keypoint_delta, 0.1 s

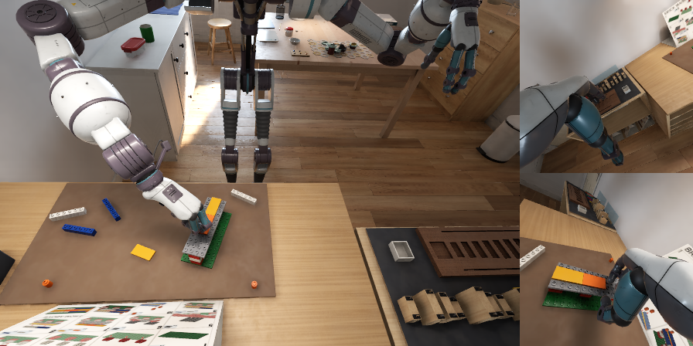R -156 643 368, 5 100 -3, 84 -6 -53, 18, tips 24 32 134, 26 85 135, 9 54 93. L 552 335 721, 0 100 0, -6 0 100, 119, tips 21 13 152, 30 -130 154, 6 -130 154. Base. Camera 748, 4 74 67, 100 -6 0

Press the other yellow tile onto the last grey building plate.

R476503493500500508495500488t500499500i500501500m500500500 L500501500500499500500500500 B500500500
